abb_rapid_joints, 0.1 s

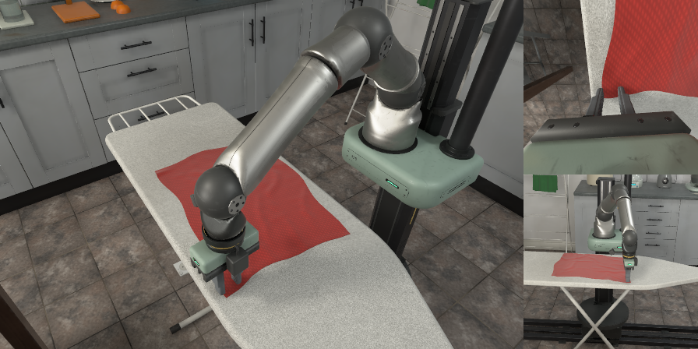R joints -19 51 -8 69 7 61 96, 668 162 898, 0 0 -100, -100 -8 0, 26. Torso joints 503. Base. Camera 852 531 1491, -44 -63 -64, -82 57 1
MoveAbsJ [-19.1,50.6,-8.1,69.1,7.0,60.7,95.6], vmax, fine, tool0;
g_MoveTo 25.9;
Set_torso [502.6];
Set_base [0.0,0.0,0.0];

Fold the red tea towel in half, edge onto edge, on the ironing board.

MoveAbsJ [-19.0,51.1,-8.1,69.3,7.1,59.9,95.6], vmax, fine, tool0;
Set_base [0.0,-0.1,0.0];
